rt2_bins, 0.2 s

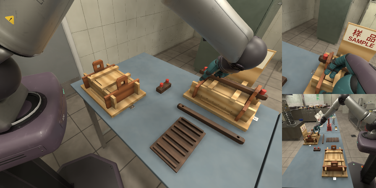R 689 -9 173, -8 42 -90, 93 36 8, 36, tips 15 22 125, 24 72 126, 6 72 125, -10 40 66, -21 39 60. Base. Camera 254 -323 487, 31 68 -67, 91 -41 0

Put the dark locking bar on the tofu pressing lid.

0 128 126 128 128 128 128 160 128 128 128 128 128 128 128 128 128 128 128 128 128 128 128 124 96 128
